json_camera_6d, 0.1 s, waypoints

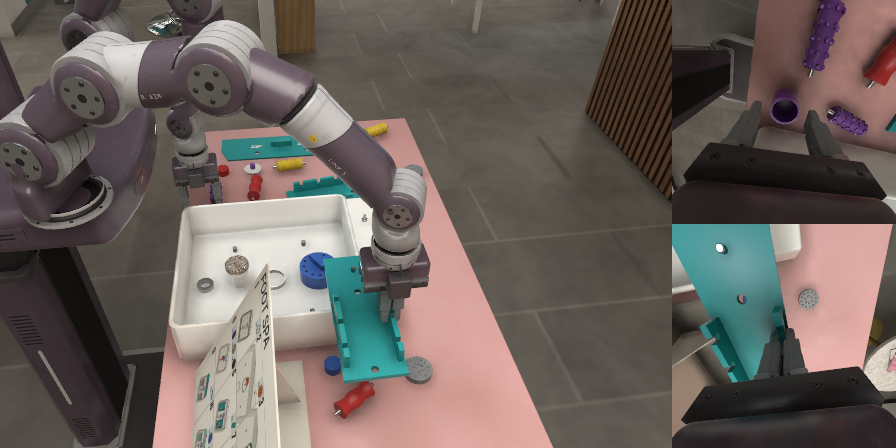R 84 136 856, 0 75 66, 99 -9 10, 8. L -311 -48 1268, 0 76 66, 98 -14 16, 61. Base. Camera 1637, 0 -75 -66
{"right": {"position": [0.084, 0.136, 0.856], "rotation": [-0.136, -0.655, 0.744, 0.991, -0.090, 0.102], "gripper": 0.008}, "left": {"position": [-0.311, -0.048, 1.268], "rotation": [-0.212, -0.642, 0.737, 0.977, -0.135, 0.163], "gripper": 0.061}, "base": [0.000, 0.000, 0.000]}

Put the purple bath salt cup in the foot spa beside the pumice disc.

{"right": {"position": [0.084, 0.136, 0.856], "rotation": [-0.137, -0.649, 0.748, 0.991, -0.086, 0.107], "gripper": 0.000}, "left": {"position": [-0.312, -0.042, 1.272], "rotation": [-0.212, -0.641, 0.738, 0.977, -0.136, 0.162], "gripper": 0.061}, "base": [-0.001, 0.000, 0.000]}
